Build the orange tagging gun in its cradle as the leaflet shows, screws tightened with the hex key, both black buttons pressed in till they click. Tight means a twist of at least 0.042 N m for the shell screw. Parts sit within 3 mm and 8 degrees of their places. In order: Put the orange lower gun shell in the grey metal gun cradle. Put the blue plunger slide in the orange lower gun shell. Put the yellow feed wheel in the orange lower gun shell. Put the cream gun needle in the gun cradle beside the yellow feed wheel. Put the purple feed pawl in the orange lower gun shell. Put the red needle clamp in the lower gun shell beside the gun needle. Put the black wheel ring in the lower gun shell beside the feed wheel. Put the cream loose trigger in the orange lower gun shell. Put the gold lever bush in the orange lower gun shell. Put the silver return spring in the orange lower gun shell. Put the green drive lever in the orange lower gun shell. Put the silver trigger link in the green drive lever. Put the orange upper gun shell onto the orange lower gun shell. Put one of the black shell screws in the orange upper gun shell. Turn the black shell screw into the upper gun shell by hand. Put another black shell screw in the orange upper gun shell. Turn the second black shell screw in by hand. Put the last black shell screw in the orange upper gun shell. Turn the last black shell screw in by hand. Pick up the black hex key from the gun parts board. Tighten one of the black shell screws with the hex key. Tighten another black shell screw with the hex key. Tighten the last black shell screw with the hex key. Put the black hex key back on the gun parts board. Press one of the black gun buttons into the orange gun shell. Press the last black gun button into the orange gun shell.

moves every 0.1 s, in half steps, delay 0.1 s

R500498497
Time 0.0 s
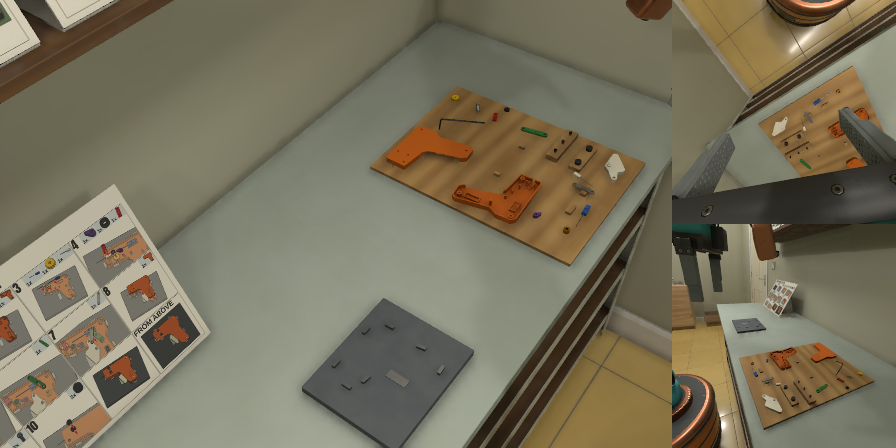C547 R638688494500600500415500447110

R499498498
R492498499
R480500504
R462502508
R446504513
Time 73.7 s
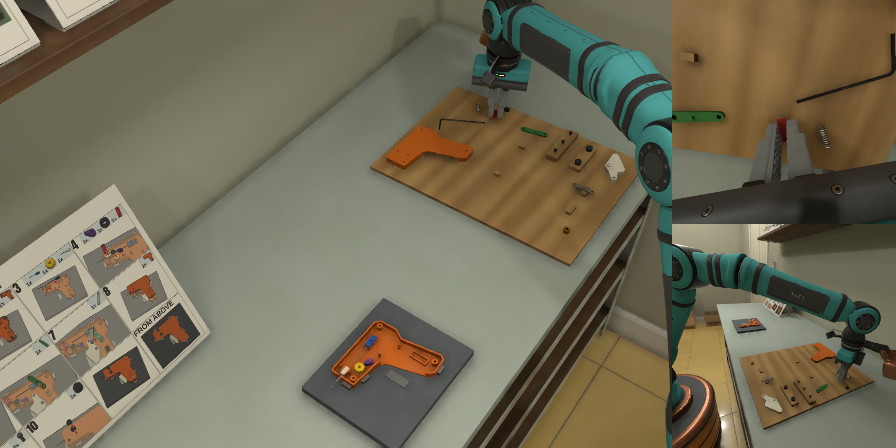C547 R577758573500600500403500526008

R500474497
hold
hold
hold
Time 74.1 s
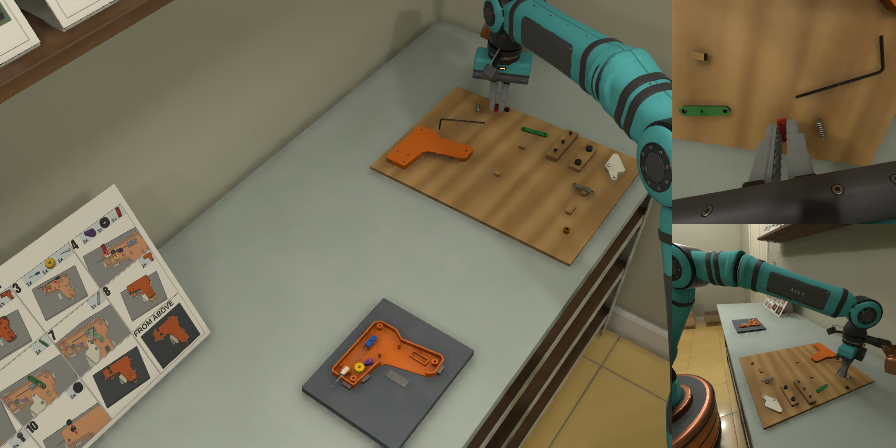C547 R577756573500600500403500526008

hold
R494476489500494500500
R487458475500490500500
R468448436501482502500
R449456397501476502500
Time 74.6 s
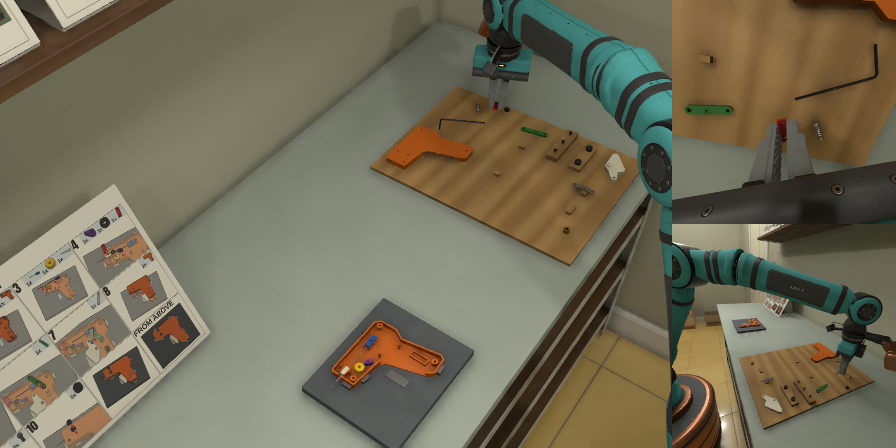C547 R575751570500600500402500521008

R433472366500472500500
R426484354500470500500
R424494348500470500500
R424496348500470500500
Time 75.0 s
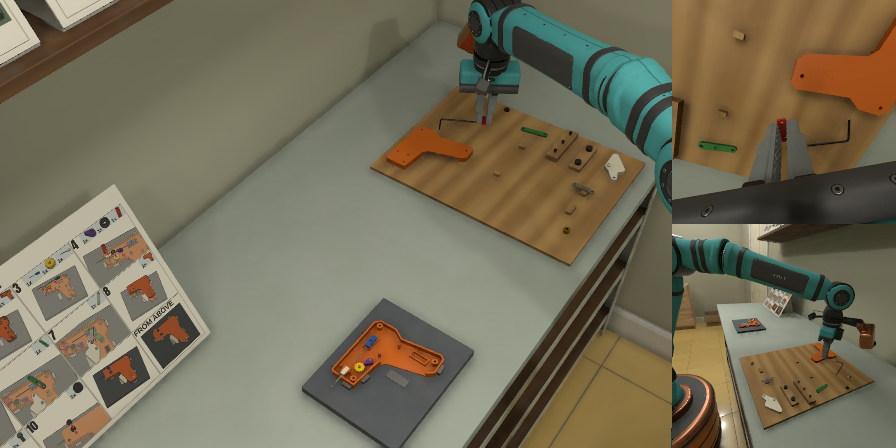C547 R563748547500600500400500505008

R424496345500470500500
R424498348498470501500
R424498348498468501500
R424498348498468501500
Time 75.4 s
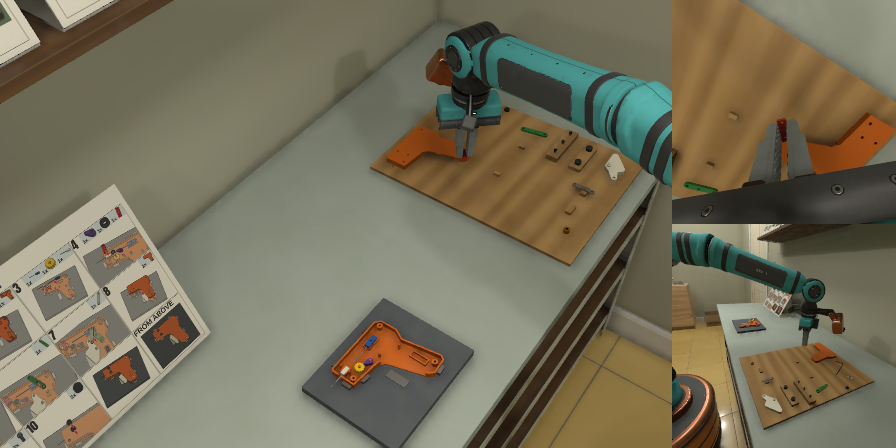C547 R551748522500600500401500487008

R424498348498468501500
R424496348498470501500
R424496348498470501500
R424498348500470500500
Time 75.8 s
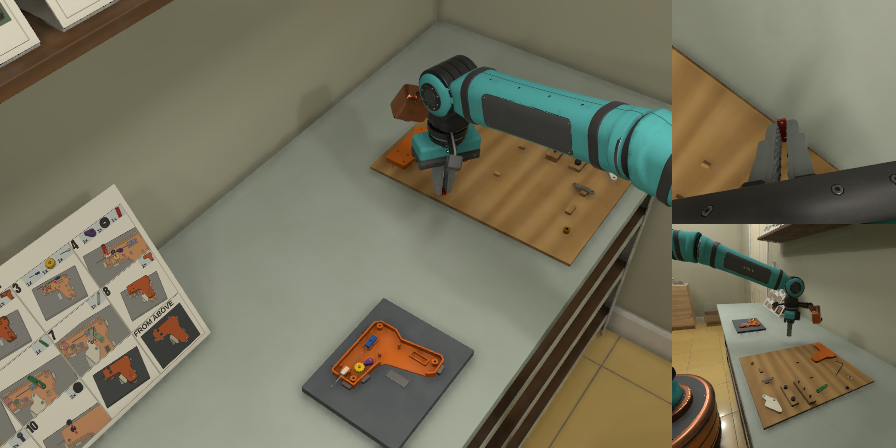C547 R538748498500600500405500469008

R425498346500470500500
R424498348498470501500
R424498348498470501500
R424498348498470501500
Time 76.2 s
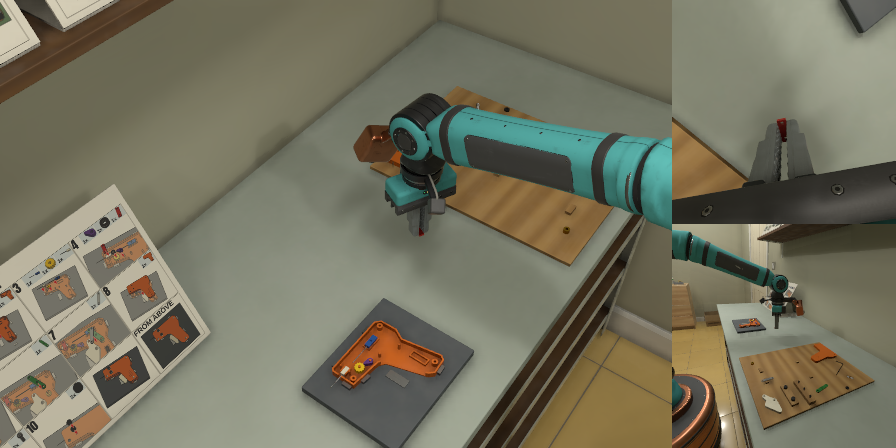C547 R525748473501600501412501453008

R424496348498468501500
R424496348498468501500
R424496348498468501500
R424498348498470501500
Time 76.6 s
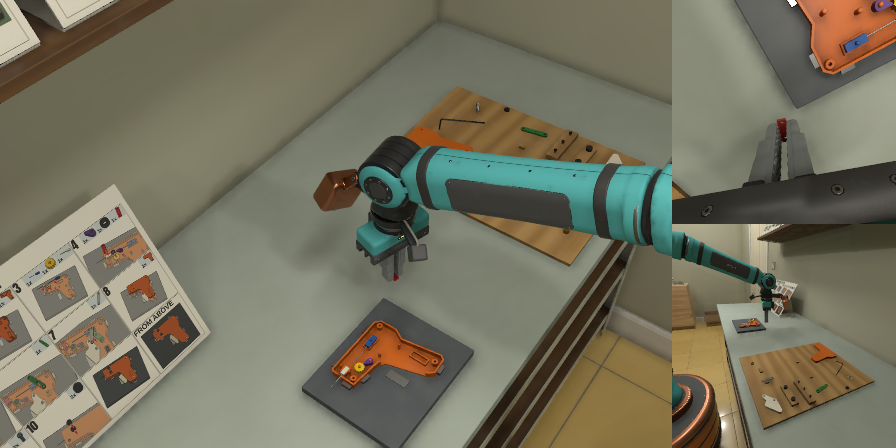C547 R513748448501600501422501438008

R425500349497470500500
R427502355497472500500
R436508372498474501500
R448516393498478501500
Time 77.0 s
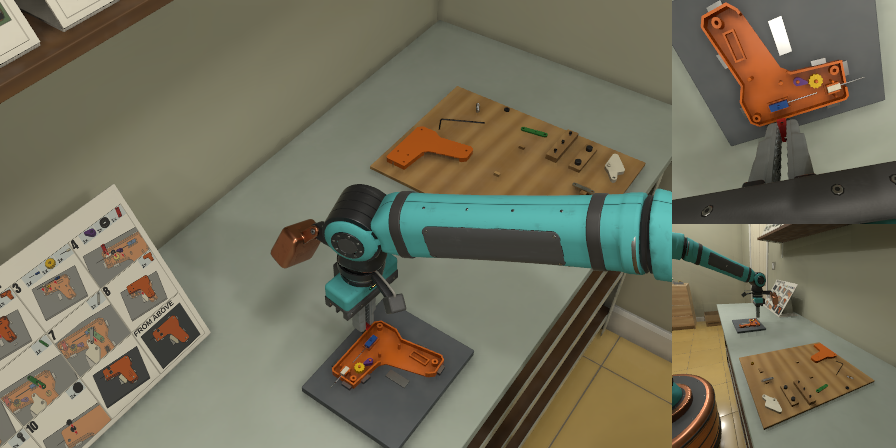C547 R500748424501600501433501426008

R466526427498484501500
R478532458
R492526484498496501500
R498512494
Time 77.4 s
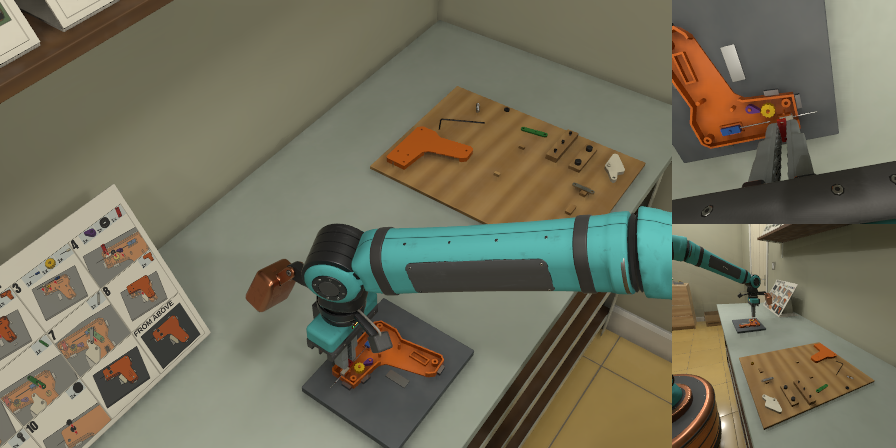C547 R496753414501600501439501421008

hold
hold
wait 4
R504498502
hold
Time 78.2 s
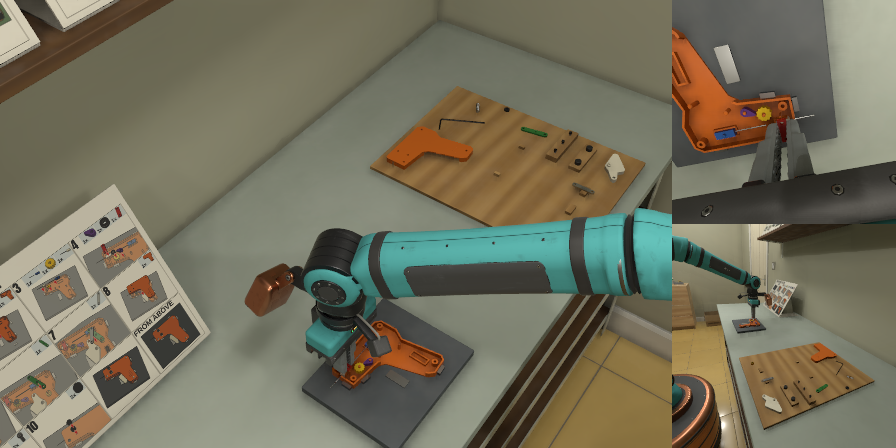C547 R495754414500600501439501421008

hold
hold
hold
R504500499
R504504499
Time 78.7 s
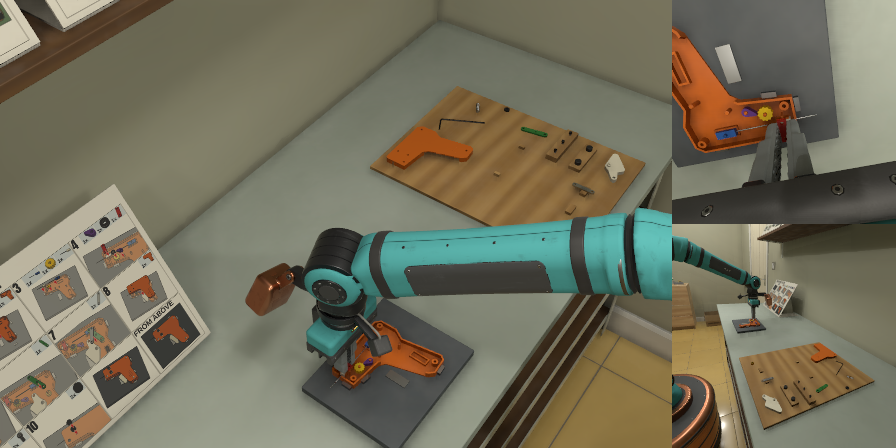C547 R496754414500600501439501421008

R503508500
R503508500
R503506500
R503506500
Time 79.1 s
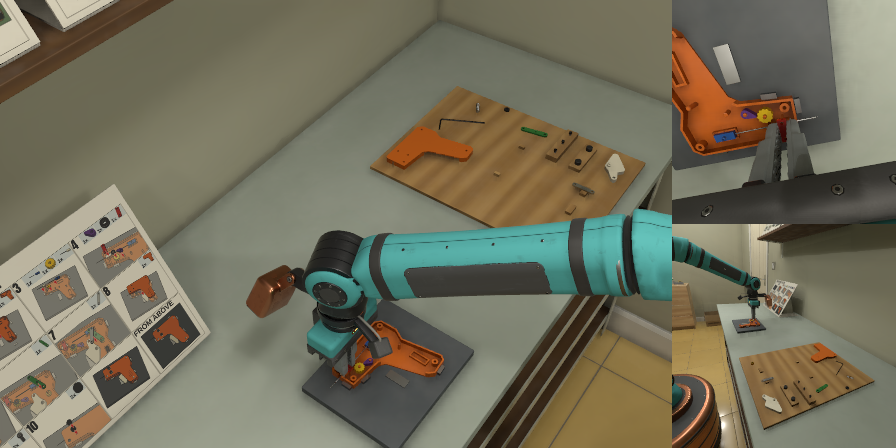C547 R496756415500600501439501421008

R502506499
R502506499
hold
hold
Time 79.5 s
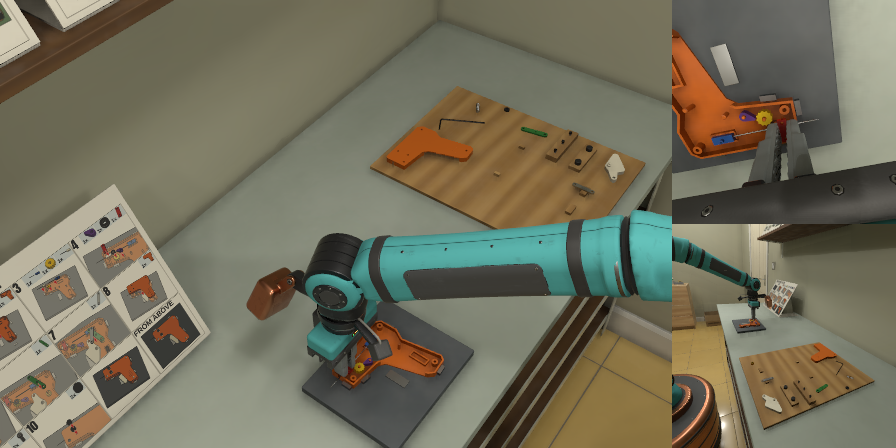C547 R496757415500600500439501421008

hold
R503498500500500500503
hold
hold
R502494499
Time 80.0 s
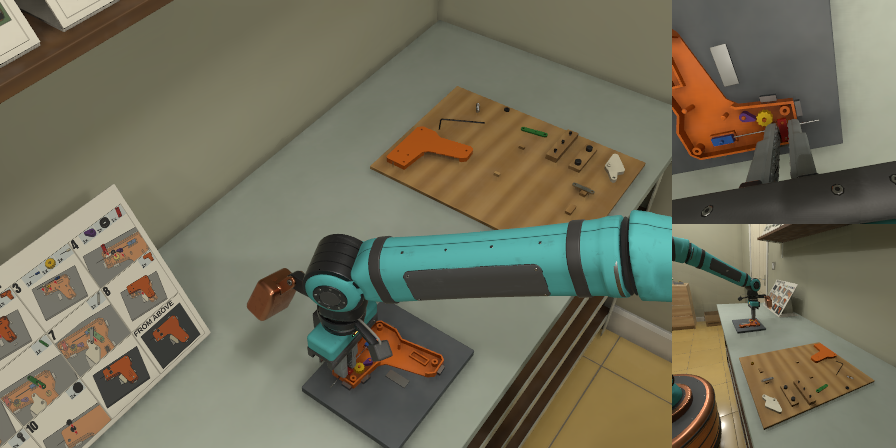C547 R496757415500600500439501421011

R502488499
R502478499
R504466502
R514446517500496500500
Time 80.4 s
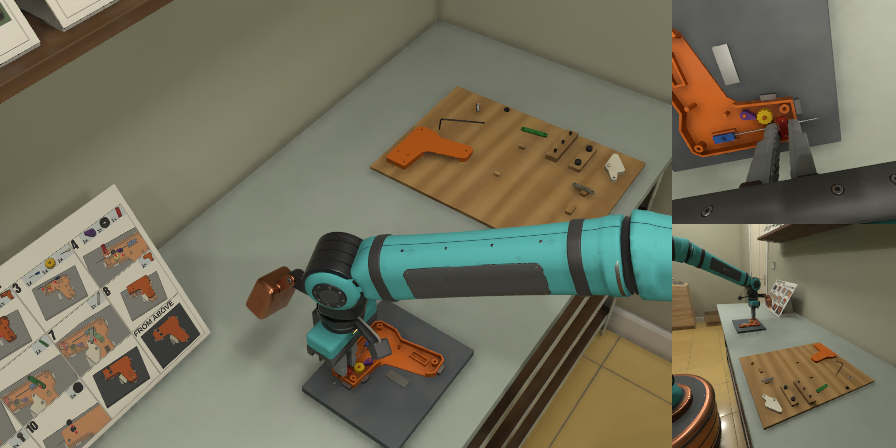C547 R496755415501600500439501421011

R525430539500492500509
R544436578500486500500
R560456611500482500500
R572480635500480500500
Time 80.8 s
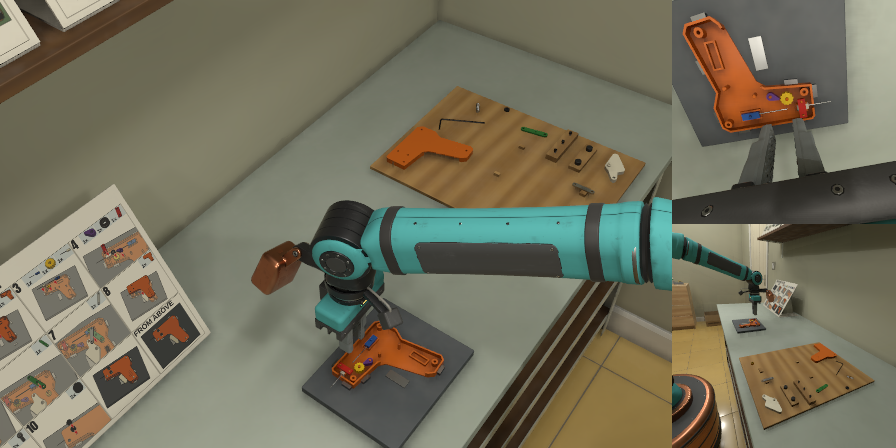C547 R501745425500600500444500417020

R579492643500478500500
R581496646500478500500
R581498646500478500500
R581498646503480500500
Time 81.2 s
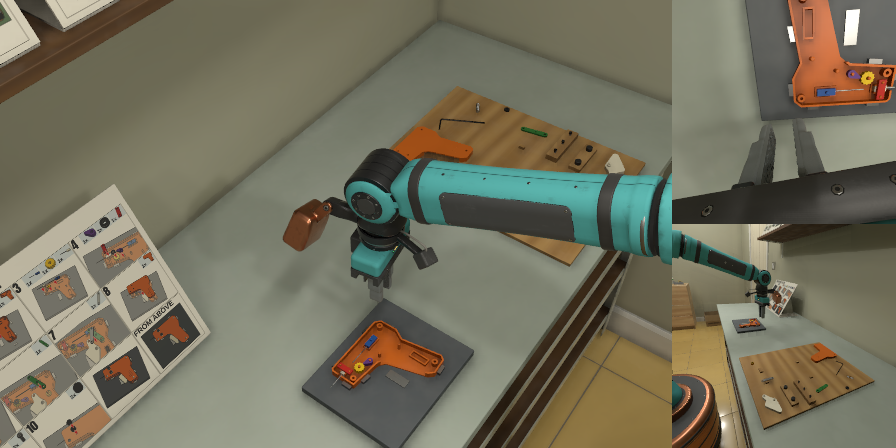C547 R514744448500600499455499411020

R581498646503480500500
R581498646503480500500
R580498647502478499500
R580500647502478499500
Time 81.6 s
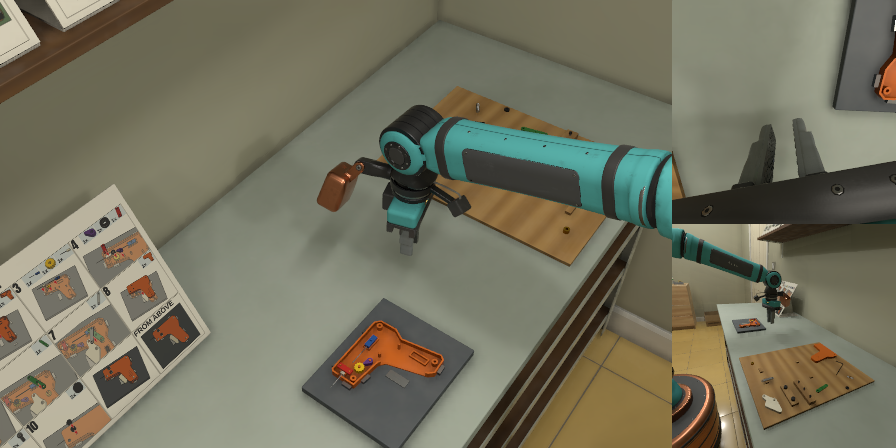C547 R527744472500600500465500406020

R580498647502478499500
R581500646502478499500
R578498645502478499500
R578500645502480499500
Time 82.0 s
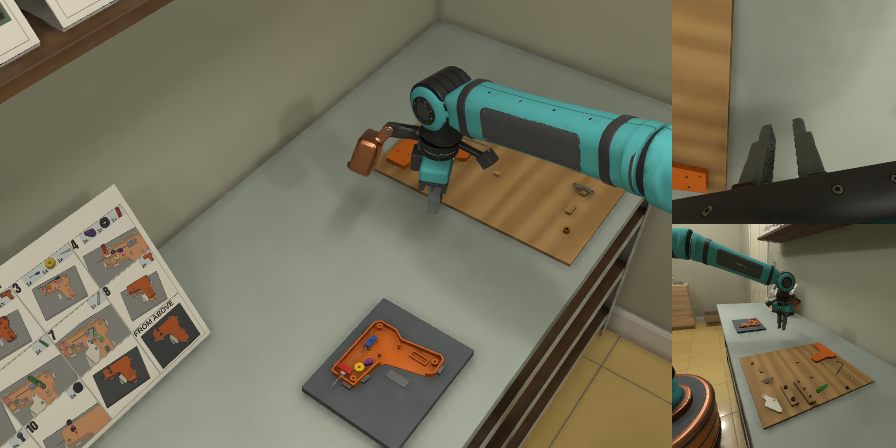C547 R540744496500600500478500403020

R578498645502480499500
R580498647502480499500
R580498647502478499500
R580500647500478500500
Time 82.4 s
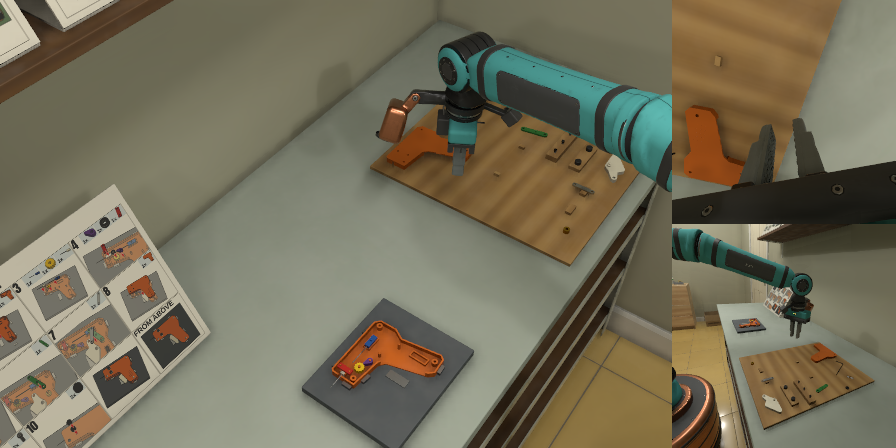C547 R552744520500600500489500401020

R578500645500478500500
R578500645500478500500
R578500645502480499500
R578500645502480499500
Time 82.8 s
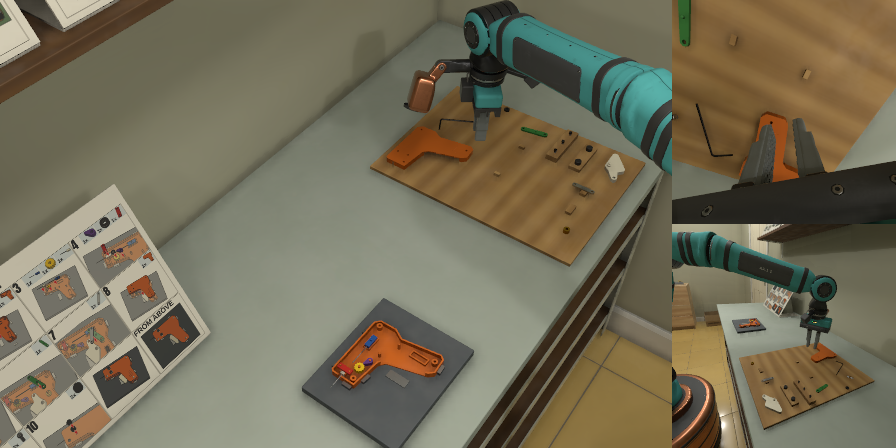C547 R565744544499600499502499400020

R579500643502480499500
R576504639502478499500
R573512632502480499500
R560530611502482499500
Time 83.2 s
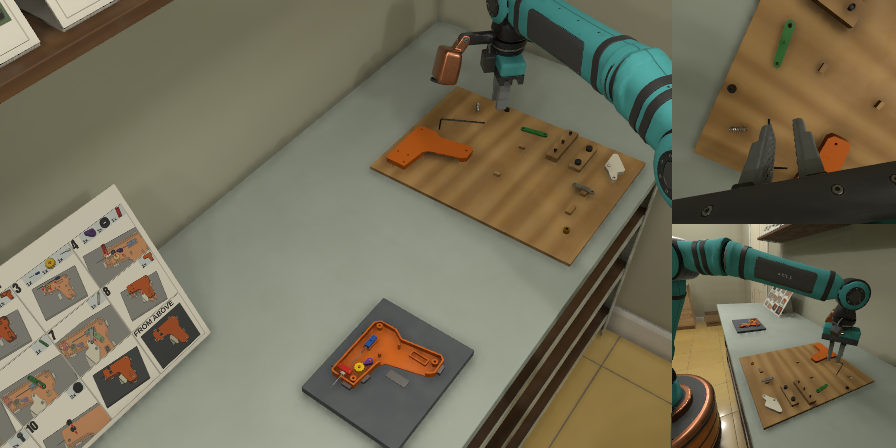C547 R580745571500600499515499401020

R545546582502486499500
R527552548502490499500
R512546521502494499500
R504528505
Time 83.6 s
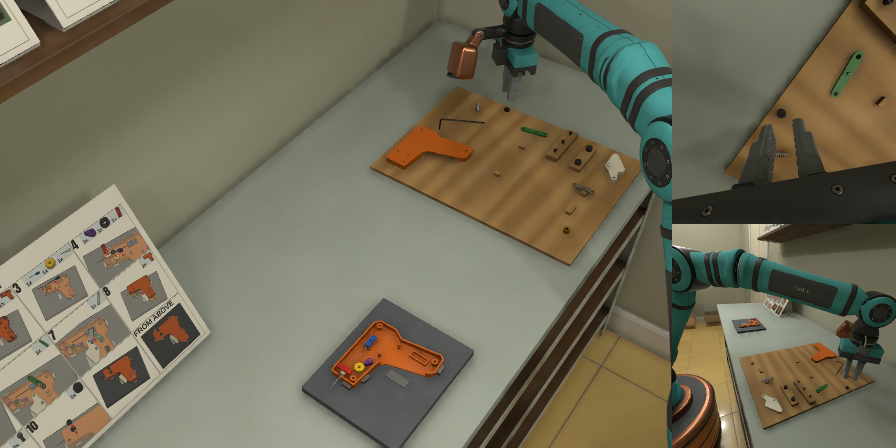C547 R584753579500600499520499402020

hold
hold
hold
R499498498
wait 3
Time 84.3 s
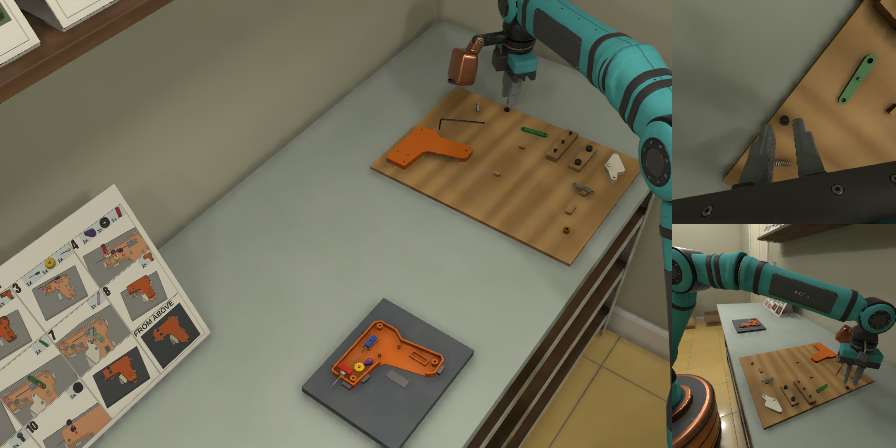C547 R584755579500600500521500402020

R496496495
hold
hold
hold
R500498497
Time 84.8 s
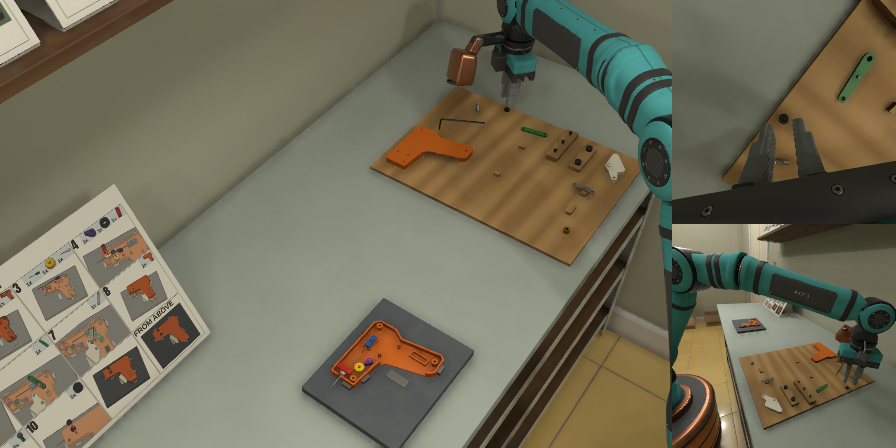C547 R584755579500600500521500402020

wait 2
R500508497
R500518497
R500528500
R500526500
R499520498
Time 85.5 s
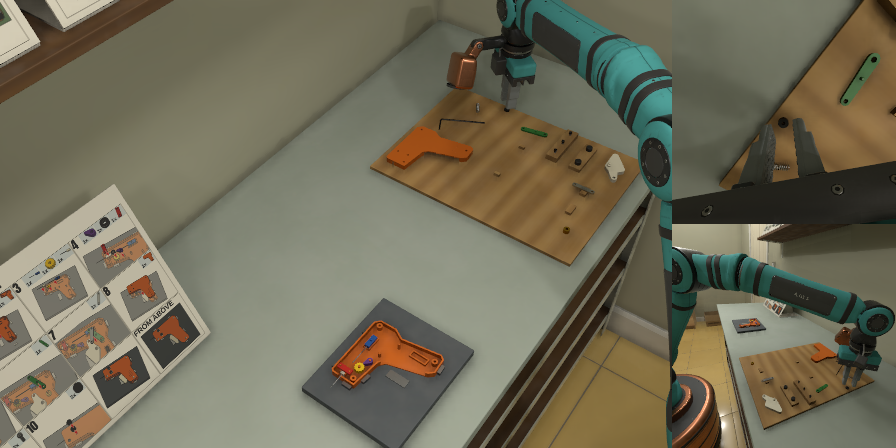C547 R584758579500600500521500402020

R500514497
R499508496
R500504497
hold
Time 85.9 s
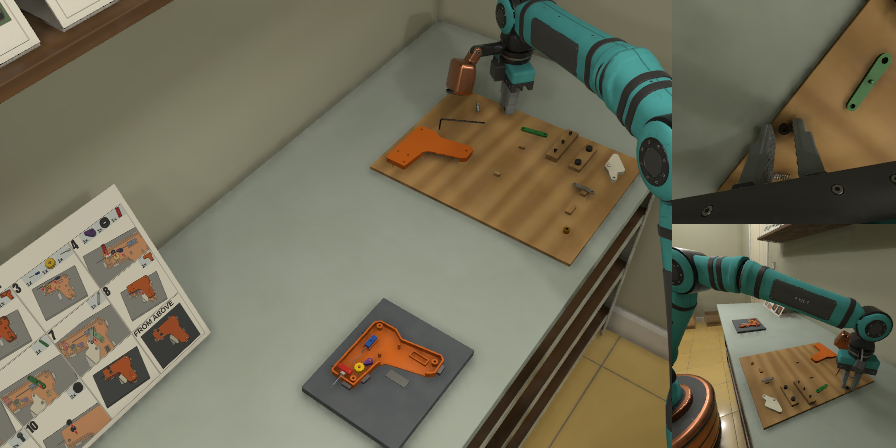C547 R584761579500600500521500402020

hold
hold
R499496498500500500489
hold
hold
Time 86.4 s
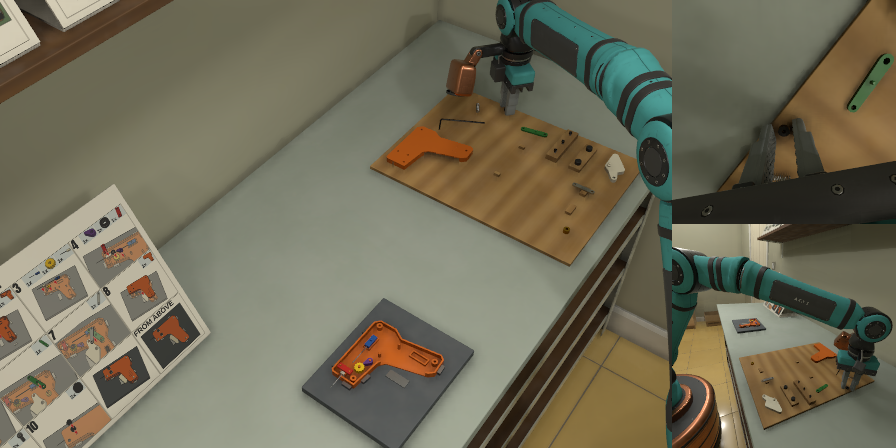C547 R584762579500600500521499402011

R500498497
R500494497
R500490497
R500482497
R500474497
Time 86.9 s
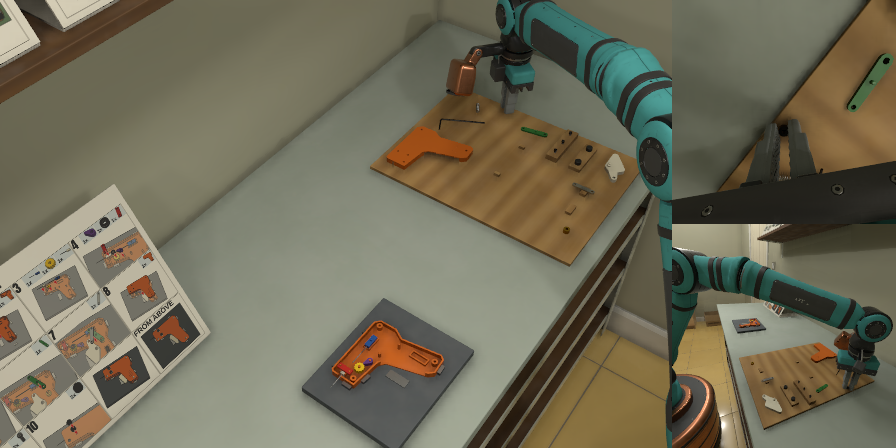C547 R584761579500600499521499402011

R499470498
R499468498
R499476498
R500484497
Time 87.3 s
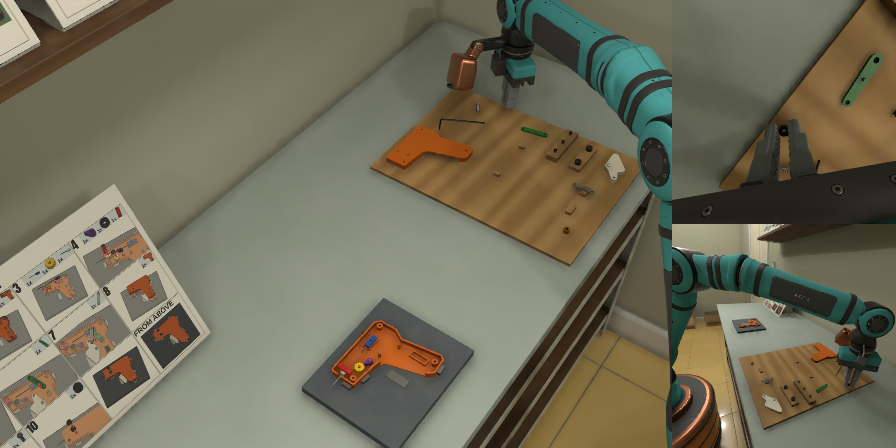C547 R584757579500600499521499402011

hold
hold
hold
R495476491
R489458478
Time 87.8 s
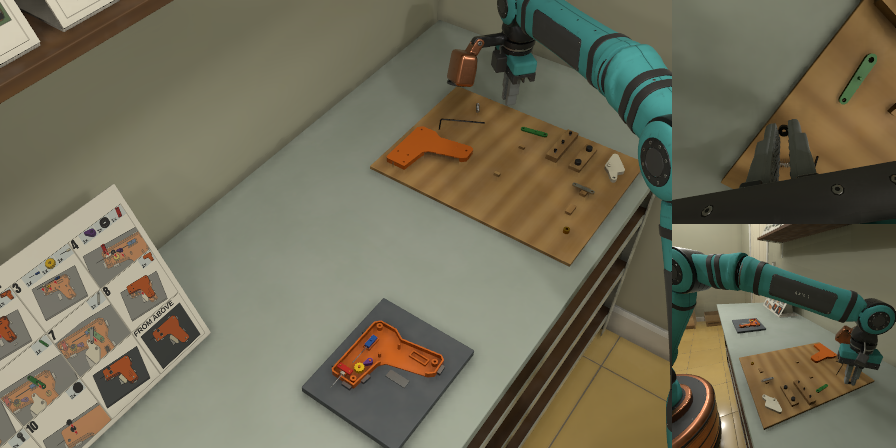C547 R584756579500600499521499402011

R470448442500498500500
R452456405500496500500
R436472372
R428484357500496500500
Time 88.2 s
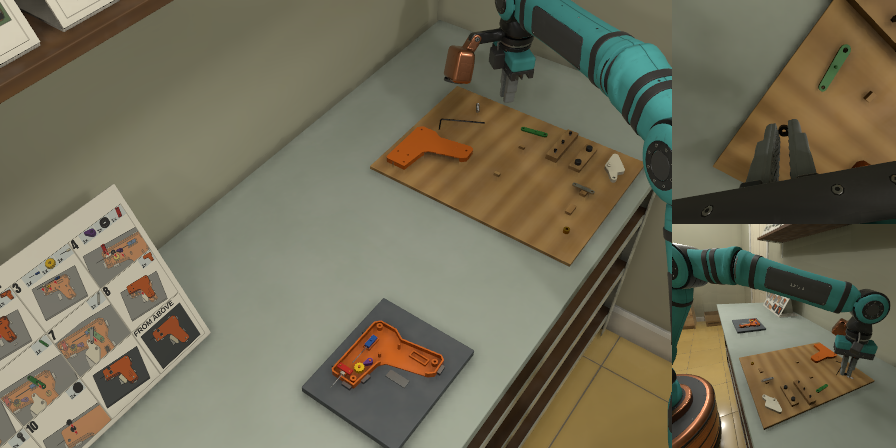C547 R579749570500600499522499402011

R427492352500496500500
R427496352500496500500
R427496352500496500500
R427496352500496500500
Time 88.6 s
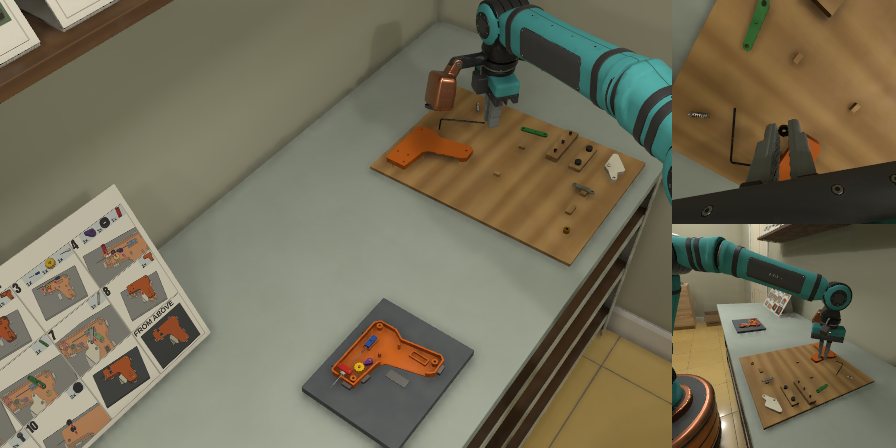C547 R567748546501600500524500403011

R427496352498496501500
R427498352498496501500
R427498352498494501500
R427498352
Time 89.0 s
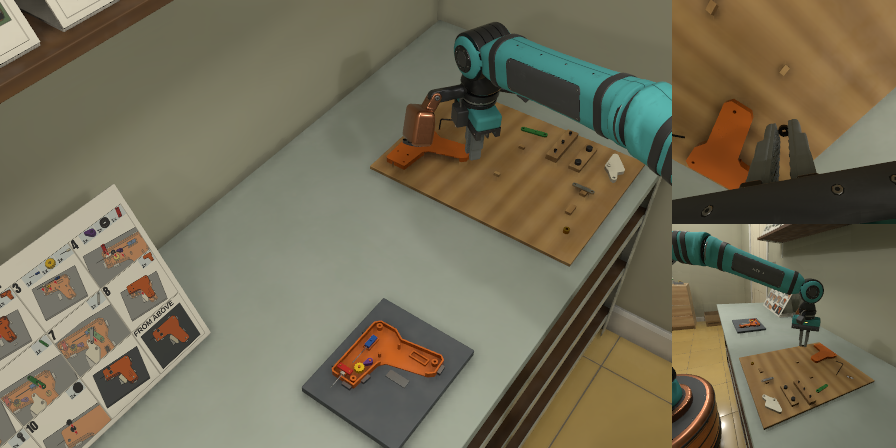C547 R555748522501600500526500404011

R426496354498496501500
R427496355498496501500
R427498355498496501500
R427498352498496501500
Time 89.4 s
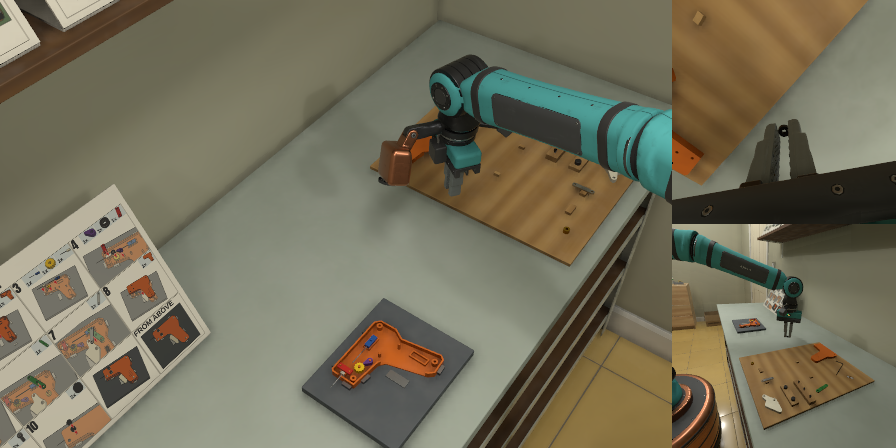C547 R541748495501600500529500404011

R427498352498496501500
R427496352498496501500
R429496354498494501500
R427498352
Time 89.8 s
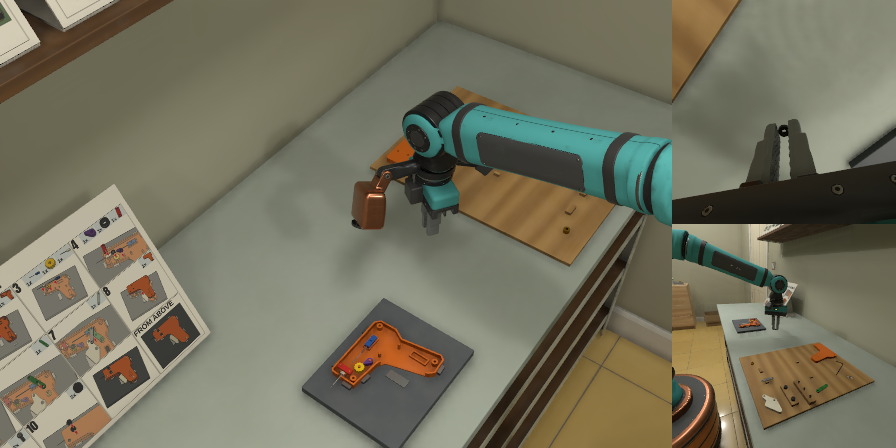C547 R529748471501600500531500405011

R427496352498496501500
R426498354498496501500
R426496354498496501500
R427498355498496501500
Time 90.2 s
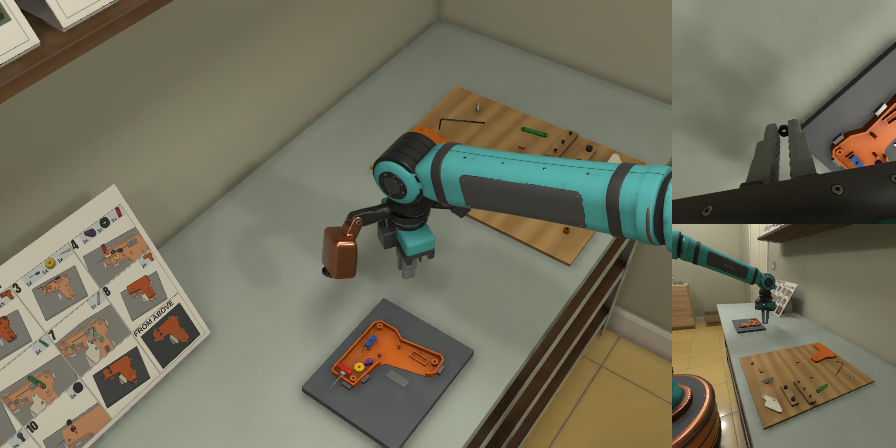C547 R519748450501600500534500406011

R428498357498496501500
R434502363498496501500
R441510378498496501500
R451518400498496501500
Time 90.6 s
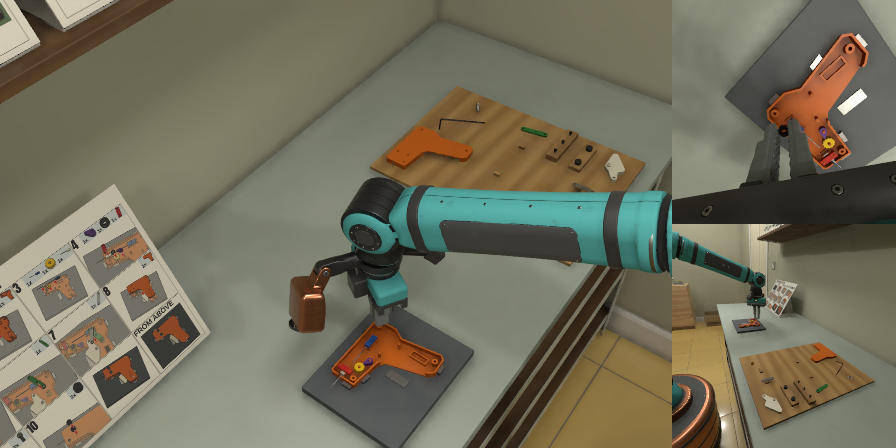C547 R506748424501600501536500407011

R467528434
R482530463
R493524485
hold
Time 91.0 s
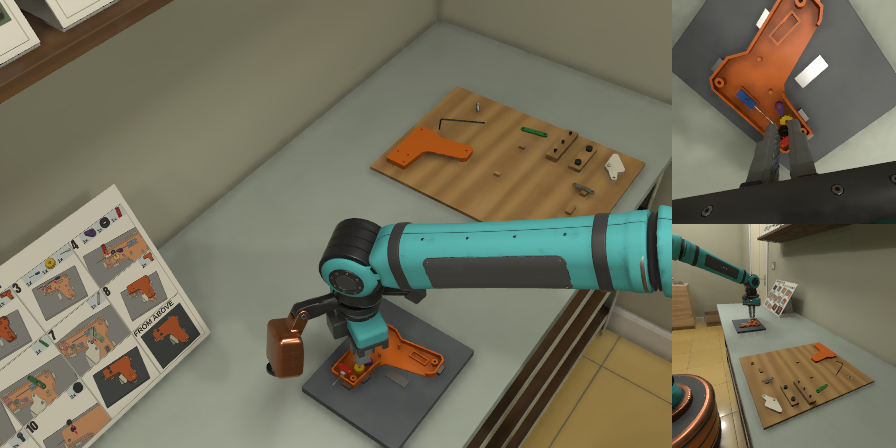C547 R501753416501600500537500407011

hold
R502498499498500501500
hold
hold
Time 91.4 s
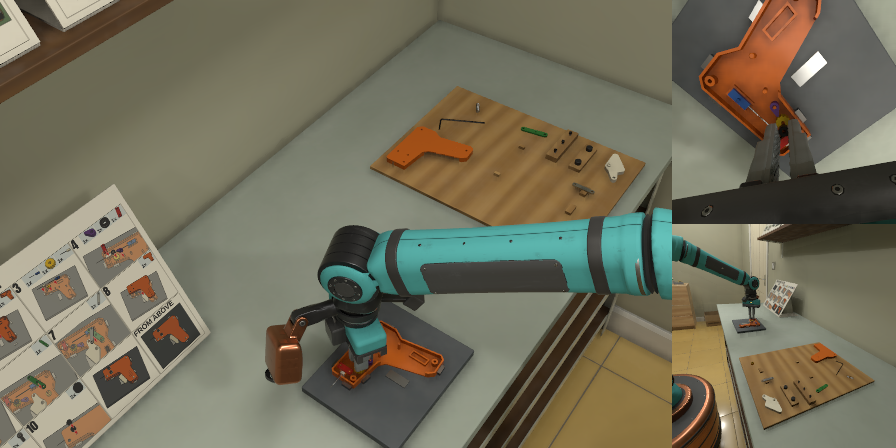C547 R501754415500600500537499407011

hold
hold
hold
R504496502
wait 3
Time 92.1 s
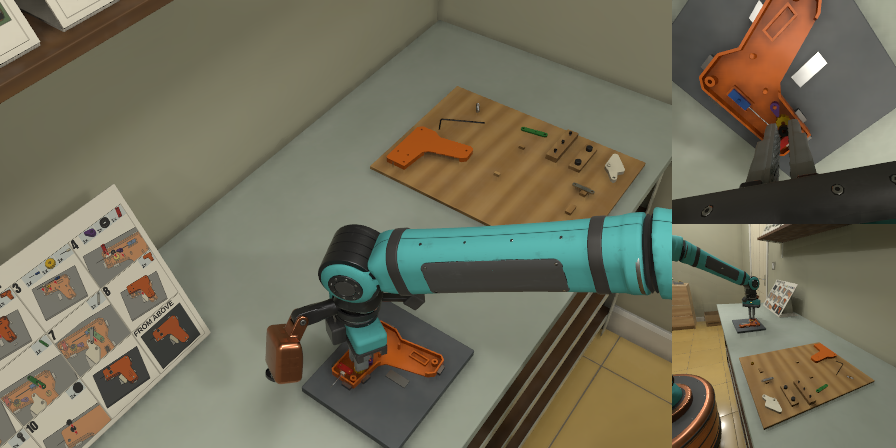C547 R501754416500600499537499407011

hold
R504502499
R504506499501500502500
R503508500
R503506500
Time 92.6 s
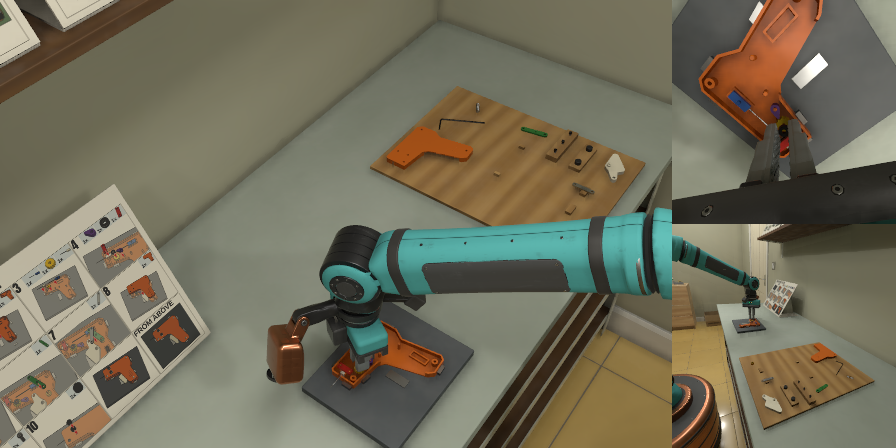C547 R502755416500600500537500407011

R503506500
R502506499
R502506499
R502504499
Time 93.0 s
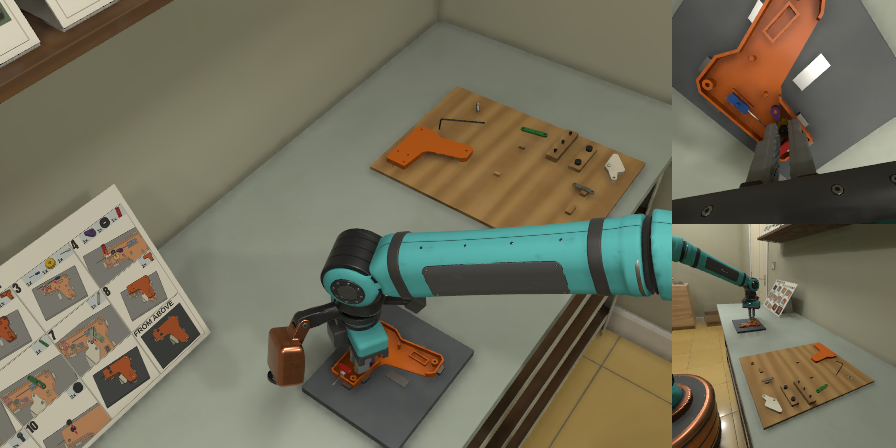C547 R501757416500600500537500407011

hold
hold
hold
R503498500500500500503
hold
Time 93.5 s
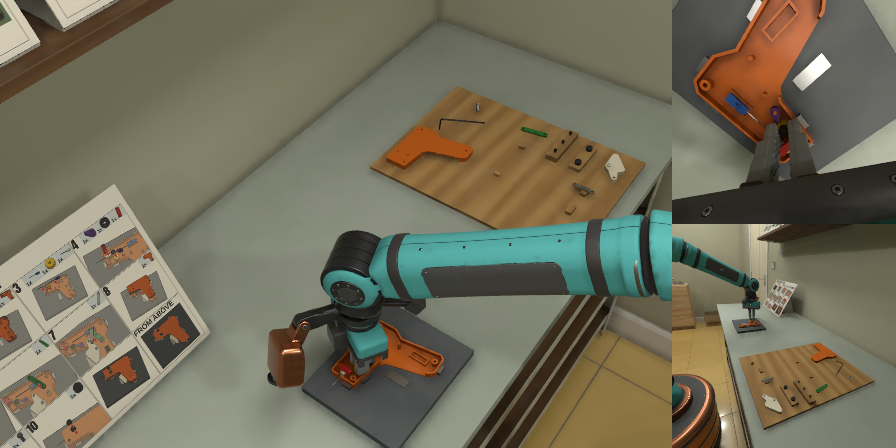C547 R502757416500600500537500407014

hold
R502494499
R502488499
R502478499
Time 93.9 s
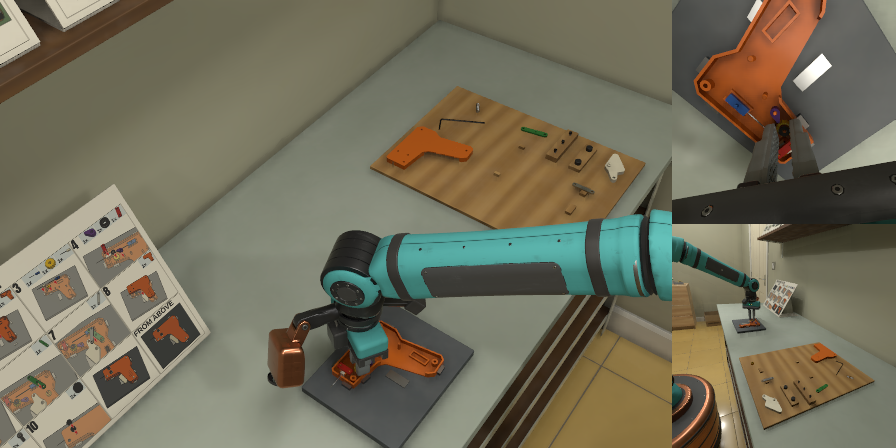C547 R501757416500600500537500407014

R506466501
R519446513500496500500
R537432529500490500533
R567438559500484500500
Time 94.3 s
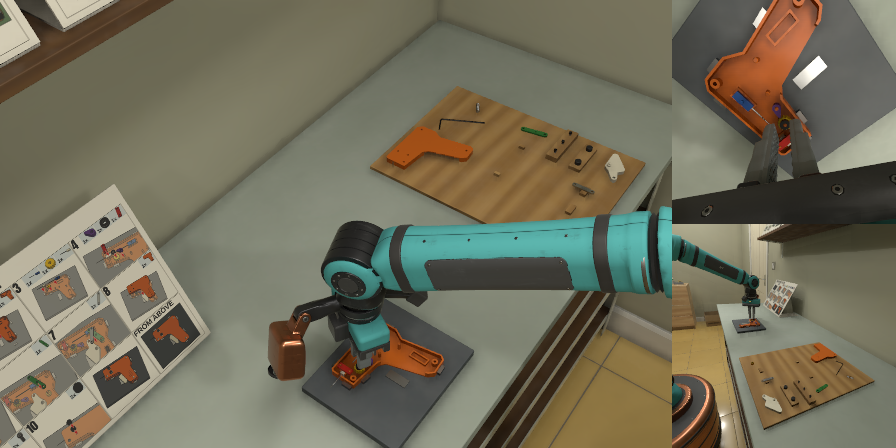C547 R504749417500600500539500408026

R594458583500480500500
R615480602500478500500
R622490607500476500500
R624496610502476499500
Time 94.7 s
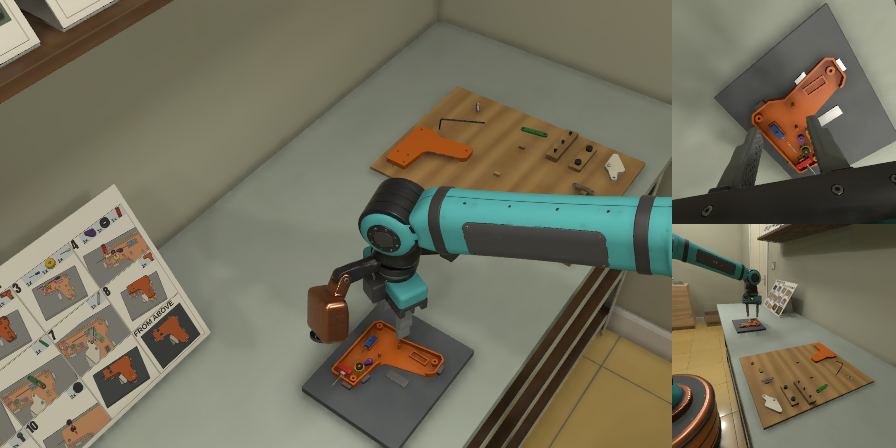C547 R520744432499600499550500413047

R624498610502476499500
R624498610502476499500
R624500610502476499500
R624498610502476499500
